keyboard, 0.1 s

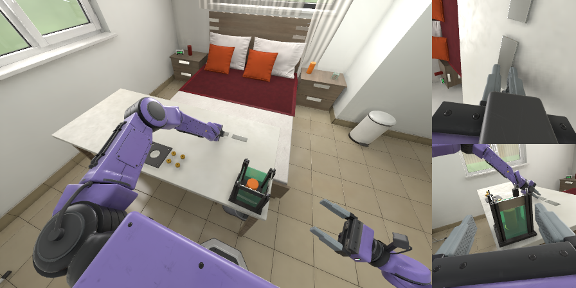R 330 500 115, -77 -4 63, 63 0 77, 94. L 25 662 634, 26 71 66, -26 71 -66, 14. Base. Camera 689, 0 77 63, 100 0 0

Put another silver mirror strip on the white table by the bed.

L> a1 s3
